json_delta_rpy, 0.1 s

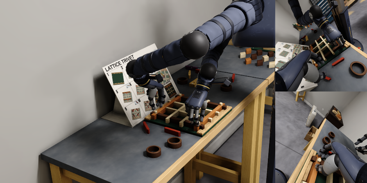R 246 247 51, 0 0 -100, 38 93 0, 28, tips 15 23 124, 23 66 126, 6 66 125, -10 40 65, -21 38 58. L 413 308 142, 0 0 -100, 37 93 0, 23, tips 15 -28 124, 24 -66 126, 6 -66 126, -10 -40 66, -21 -39 59. Base. Camera -2 1783 866, 29 -87 -39, -95 -29 -6

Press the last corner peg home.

{"right": {"position": {"x": -0.1, "y": -0.1, "z": 4.3}, "grip": 0.24, "thumb": {"thumb_x": 0.4, "thumb_y": 5.3, "thumb_z": -0.5}, "index": {"index_x": 0.0, "index_y": -2.9, "index_z": -0.7}, "middle": {"middle_x": -0.4, "middle_y": -2.3, "middle_z": -0.5}}, "left": {"grip": 0.25}}
